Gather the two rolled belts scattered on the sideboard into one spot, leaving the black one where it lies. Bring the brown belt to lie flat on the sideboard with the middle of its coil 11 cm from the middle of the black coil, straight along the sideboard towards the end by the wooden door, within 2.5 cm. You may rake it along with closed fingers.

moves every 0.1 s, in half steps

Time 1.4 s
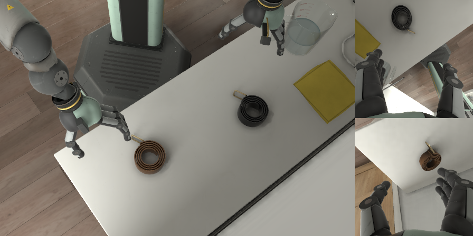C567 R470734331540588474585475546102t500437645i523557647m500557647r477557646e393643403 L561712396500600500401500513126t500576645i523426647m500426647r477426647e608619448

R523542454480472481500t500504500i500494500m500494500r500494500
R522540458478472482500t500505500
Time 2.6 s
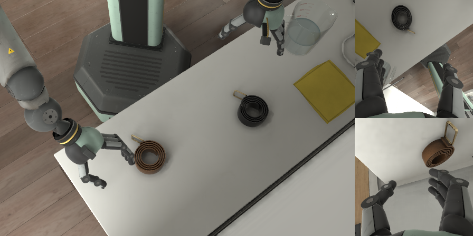C567 R477745319561574471566473570070t500452645i523540646m500540646r477540646e398660402 L561712396500600500401500513126t500576645i523426647m500426647r477426647e608619448

Rt500505500i500495500m500495500r500495500
Rt500504500i500495500m500495500r500495500
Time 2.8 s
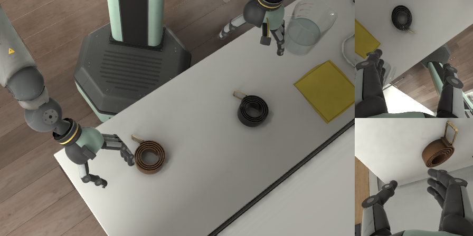C567 R477745319561574471566473570065t500454645i523537646m500537646r477537646e398660402 L561712396500600500401500513126t500576645i523426647m500426647r477426647e608619448

Rt500505500i500495500m500495500r500495500
Rt500505500i500495500m500495500r500495500
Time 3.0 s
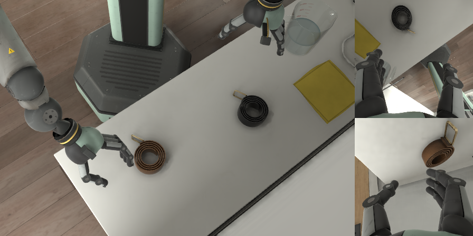C567 R477745319561574471566473570060t500457645i523534646m500534646r477534646e398660402 L561712396500600500401500513126t500576645i523426647m500426647r477426647e608619448

Rt500505500i500495500m500495500r500495500
Rt500505500i500495500m500495500r500495500
